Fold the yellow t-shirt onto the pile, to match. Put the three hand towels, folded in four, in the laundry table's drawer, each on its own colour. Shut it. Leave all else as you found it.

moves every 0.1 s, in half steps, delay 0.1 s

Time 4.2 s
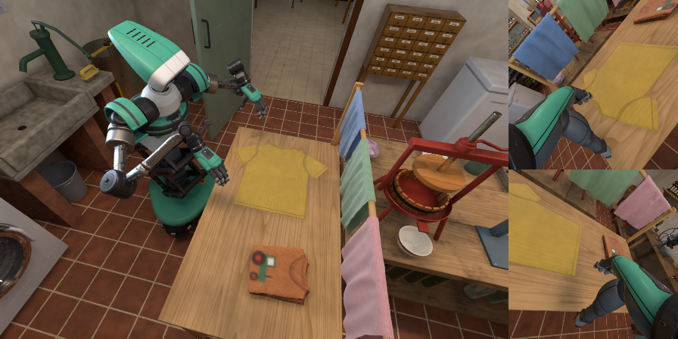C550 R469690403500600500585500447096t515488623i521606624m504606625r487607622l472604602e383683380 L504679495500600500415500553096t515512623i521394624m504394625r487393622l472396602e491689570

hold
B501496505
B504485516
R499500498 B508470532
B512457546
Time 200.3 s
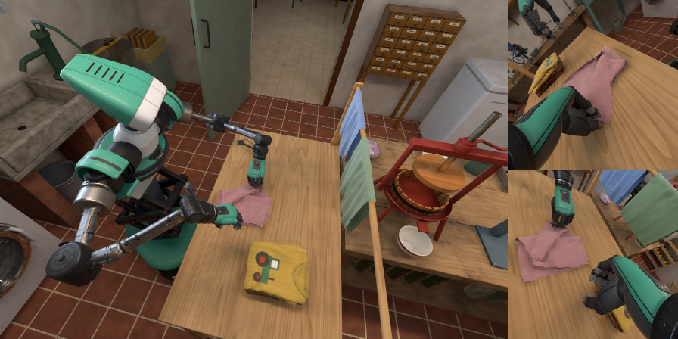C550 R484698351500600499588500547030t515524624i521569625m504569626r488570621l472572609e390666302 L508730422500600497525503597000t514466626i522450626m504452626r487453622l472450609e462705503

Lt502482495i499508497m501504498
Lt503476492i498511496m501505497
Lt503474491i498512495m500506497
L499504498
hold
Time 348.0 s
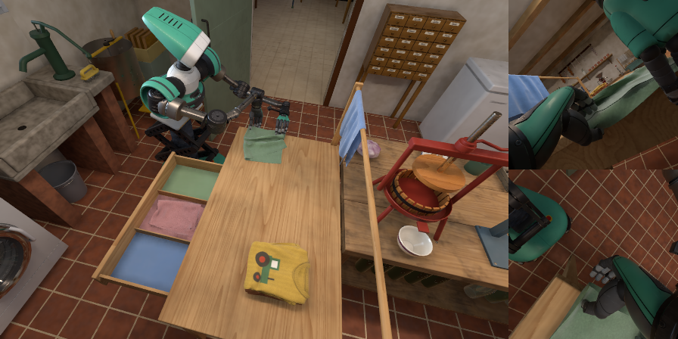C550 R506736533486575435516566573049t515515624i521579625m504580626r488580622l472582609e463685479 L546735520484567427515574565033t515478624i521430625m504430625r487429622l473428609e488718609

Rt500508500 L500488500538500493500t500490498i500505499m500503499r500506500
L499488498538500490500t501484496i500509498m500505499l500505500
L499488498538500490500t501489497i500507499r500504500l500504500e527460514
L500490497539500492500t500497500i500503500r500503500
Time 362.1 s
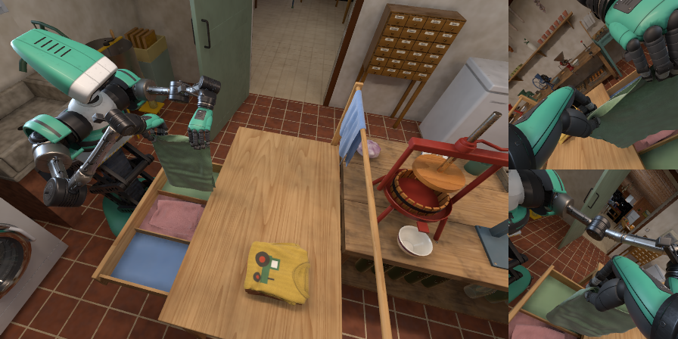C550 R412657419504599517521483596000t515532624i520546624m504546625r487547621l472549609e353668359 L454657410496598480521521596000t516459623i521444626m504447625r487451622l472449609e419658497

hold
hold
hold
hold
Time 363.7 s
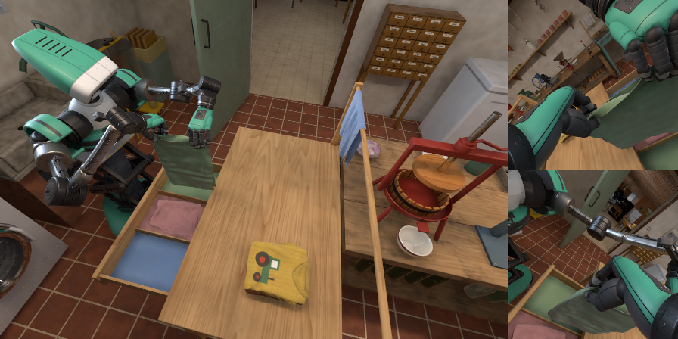C550 R412657420503599513521486597000t515532624i520546624m504546625r487547621l472549609e353667360 L453658411496598481521520596000t516459623i521444626m504447625r487451622l472449609e420658498

R467508532481500505500 L466516527507500499500
R467512532480500503500 L466520527507500499500
R468514528481500502500 L467524526507500499500
R476516524483500504500 L475526523507500499500
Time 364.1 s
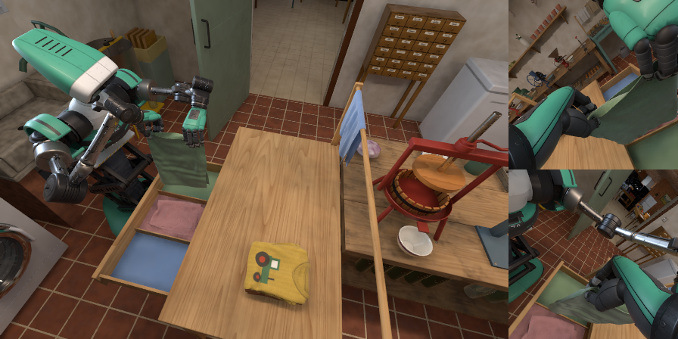C550 R405659426500600499521501598000t515532624i520546624m504546625r487547621l472549609e354665360 L447661417497599486521515597000t516459623i521444626m504447625r487451622l472449609e422664505

R483518521484500505500 L484530518507500499500
R492524516485500504500 L493534513503500500500
R499534511490500503500 L497540510497500502500
R501542507494500502500 L501548507494500502500
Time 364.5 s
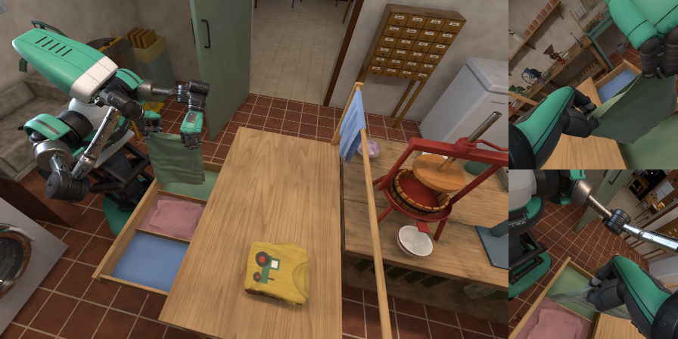C550 R402664429498599488521512597000t515532624i520546624m504546625r487547621l472549609e356663362 L444668420498599489521512597000t516459623i521445626m504447625r487451622l472449609e423669510

R501550507494500502500 L502554506493500501500
R501556504493500501500e493516495 L502560506493500501500e498542532
R499558506493500501500 L501560507491500502500
R501556507493500501500 L501558507493500503500
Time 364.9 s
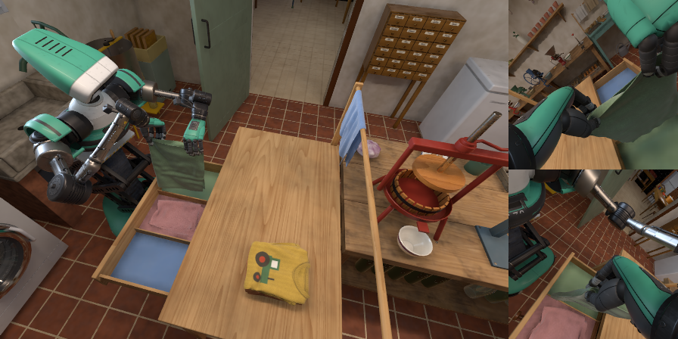C550 R402673430496599484521516596000t515532624i520546624m504546625r487547621l472549609e356666362 L444678421497599484521516596000t516459623i521445626m504447625r487451622l472449609e423678516

R500554510493500501500 L502554509494500502500
R503548513493500501500 L503548513494500502500
R502542519 L505542519496500501500
R503538526496500501500 L506540526496500501500
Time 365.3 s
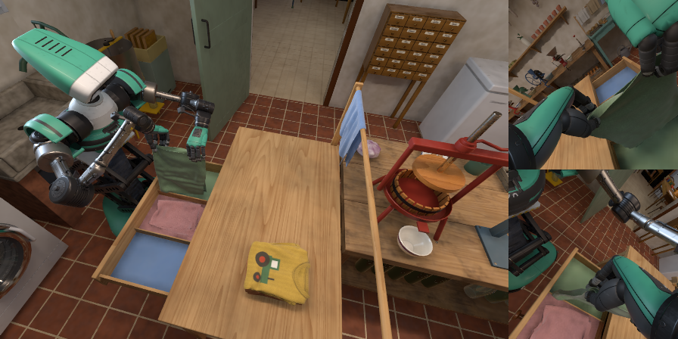C550 R403685432496598479521521595000t515532624i520546624m504546625r487547621l472549609e356670361 L444689423495598479520521596000t516459623i521444626m504447625r487451622l472449609e422686521

R504536530496500501500 L508538529496500501500
R506536533496500501500 L508536532496500501500
R506536533496500501500 L506534533496500501500
R505536535 L506536533
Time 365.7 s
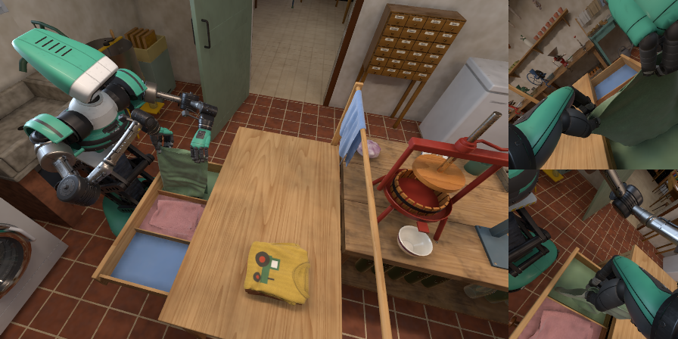C550 R404693438494597476520525595000t515532624i520546624m504546625r487547621l472549609e359673364 L446698429495597476520525595000t516459623i521444626m504447625r487451622l472449609e419692528

R506536536 L506538533
R507538538502500499500e511512514 L506538536
R507542538e511514514 L508540539503500500500
R508542539504500499500e514516517 L508540539
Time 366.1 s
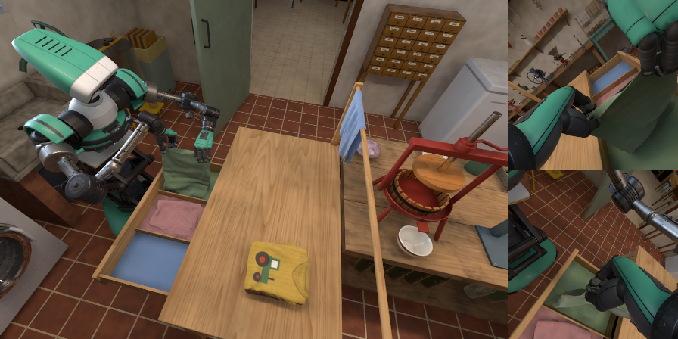C550 R406701446494597475520525595000t515532624i520546624m504546625r487547621l472549609e362675368 L447706437495597475520525595000t516459623i521444626m504447625r487451622l472449609e416696535

R510540541 L508542539e487508536
R510540541 L510540541502500499500
R508538539502500499500 L508538542504500499500
R506538539503500498500 L507536541
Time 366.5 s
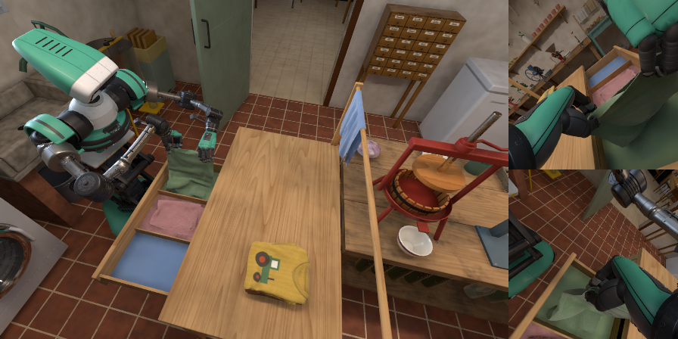C550 R408710454494597477520524595000t515532624i520546624m504546625r487547621l472549609e365679373 L449715445495597477520524595000t516459623i521444626m504447625r487451622l472449609e414698542

R506534536 L507534538
R508532532 L508530532502500499500
R505528529503500500500 L507526528
R503522523504500499500 L505520522503502500500
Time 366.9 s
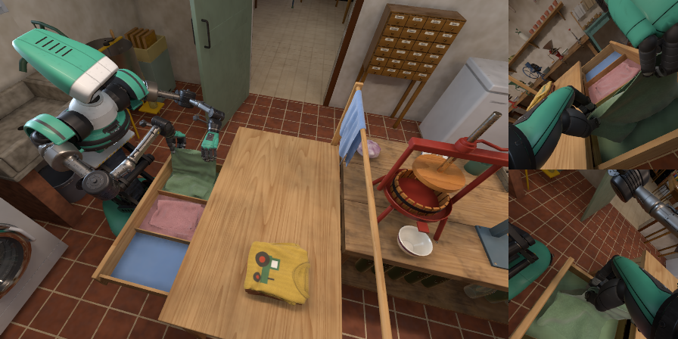C550 R409717461495597478520523595000t515532624i520546624m504546625r487547621l472549609e368682377 L451721452495598478520522595000t516459623i521444626m504447625r487451622l472449609e411699548

R502516519 L504516517
R502510509 L502508509502500499500
L501504504
R500500500
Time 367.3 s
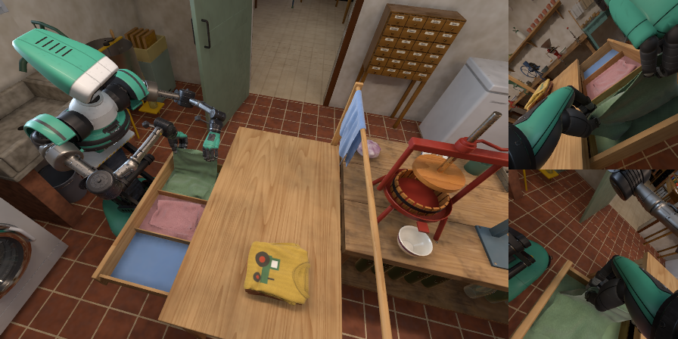C550 R410720464495598479520521596000t515532624i520546624m504546625r487547621l472549609e369684380 L451724455496598479521521596000t516459623i521444626m504447625r487451622l472449609e409700550

hold
hold
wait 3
R493514508507500499500 L495512507507500499500
R488528514513500497500 L490528513513500497500
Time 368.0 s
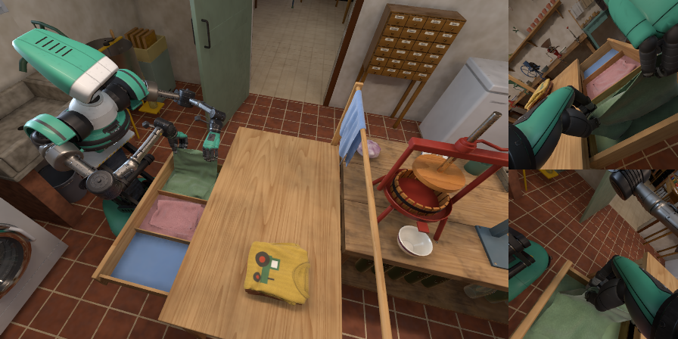C550 R410720465496598479521521596000t515532624i520546624m504546625r487547621l472549609e369684380 L451725456496598479521521596000t516459623i521444626m504447625r487451622l472449609e409700550

R487536516517500496500 L488536517517500496500
R489532512517500496500 L490532513517500496500
R490524497517500496500 L493522498517500496500
R491514482515500496500 L492512481515500496500
